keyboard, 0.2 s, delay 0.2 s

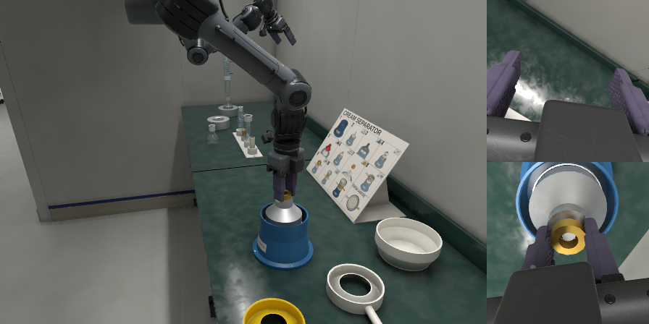R 104 453 801, 0 100 0, -74 0 -67, 34. L 197 141 1705, 54 75 37, 58 -2 -81, 94. Base. Camera 642, -1 41 91, 100 2 0

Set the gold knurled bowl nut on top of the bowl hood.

R> z18
